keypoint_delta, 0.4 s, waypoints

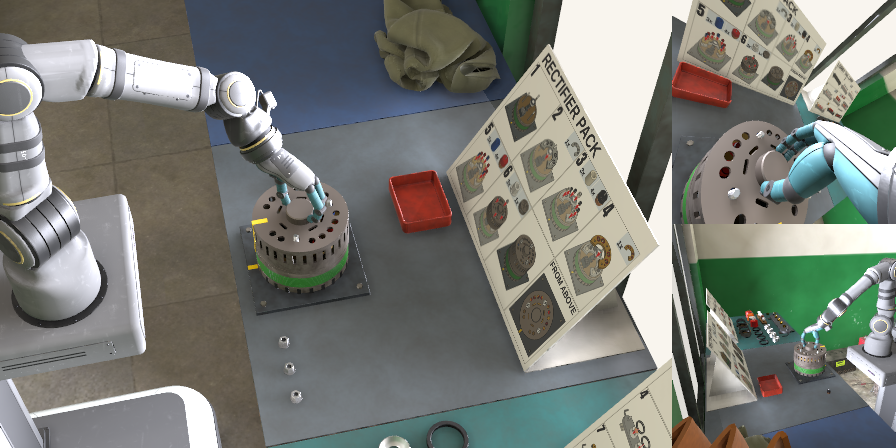R -79 1143 1005, 0 100 0, 84 0 -55, 39, tips 13 13 105, 20 65 106, 5 65 105. Base. Camera 1279, -2 76 65, 100 2 0

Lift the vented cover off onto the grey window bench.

R500494500504500496497500501t500500500i500500500m500500500
